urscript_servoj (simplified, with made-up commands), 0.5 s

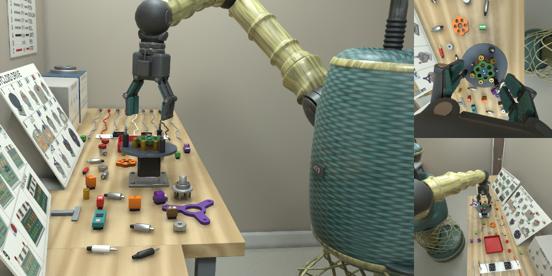R joints 148 42 47 121 -55 -73 -2, 587 -174 181, 2 0 -100, -87 50 -2, 84. Torso joints 450. Camera 668 894 375, -21 -95 -23, -98 20 5
servoj([2.5798, 0.7391, 0.8184, 2.1117, -0.9620, -1.2751, -0.0411])
rq_move(64)
set_torso([0.450])

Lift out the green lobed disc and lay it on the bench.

servoj([2.5346, 0.7487, 0.7950, 2.1594, -1.0295, -1.2244, -0.0423])
set_torso([0.451])
